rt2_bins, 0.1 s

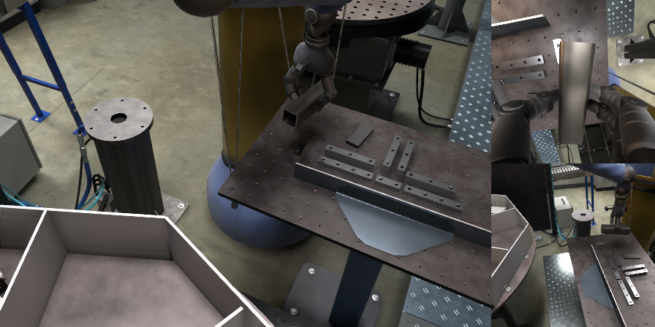R 381 -57 118, 0 0 -100, -85 -52 0, 44, tips 0 -33 176, 15 34 178, -15 33 178. Camera 1280 -555 904, -66 23 -72, 32 95 1

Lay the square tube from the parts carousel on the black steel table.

0 119 142 122 128 128 134 206 128 128 128 128 128 128 128 128 128
